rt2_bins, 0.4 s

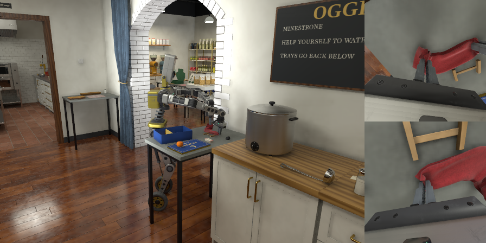R 578 -179 16, -4 18 -98, -72 68 15, 4. L 491 -40 67, 3 -4 -100, 12 -99 5, 6. Base. Camera 469 -2540 743, -10 96 -25, 99 10 0

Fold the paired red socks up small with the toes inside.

0 128 128 128 128 128 128 242 128 103 110 135 135 153 238 128 128 128
